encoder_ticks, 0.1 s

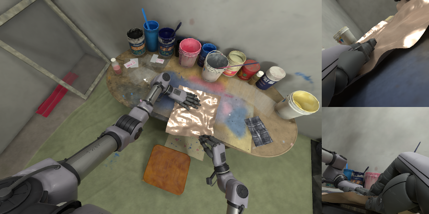R joints -19 13 114 108 -36 -66, 422 -106 541, 47 77 -44, 61 8 79, 0, tips 15 37 126, 21 51 126, 5 50 127, -11 40 66, -27 37 60. L joints 41 -3 47 57 -83 -89, 598 48 457, 4 -39 -92, -7 92 -39, 29, tips 56 -104 74, 30 -143 97, 5 -153 102, -20 -144 98, -45 -123 84. Torso joints 106. Base. Camera 216 25 1197, 39 18 -91, 42 -91 0
1836,2199,3346,3281,1637,1299,0,15,37,126,21,51,126,5,50,127,-11,40,66,-27,37,60,2519,2010,2578,2700,1107,1038,29,56,-104,74,30,-143,97,5,-153,102,-20,-144,98,-45,-123,84,106,0,0,2048

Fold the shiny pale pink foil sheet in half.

1834,2199,3348,3280,1637,1299,0,16,48,122,20,45,124,5,44,123,-11,40,65,-27,37,59,2514,2004,2582,2674,1109,1048,14,56,-104,74,29,-138,102,4,-147,108,-20,-142,100,-44,-124,84,106,0,0,2048
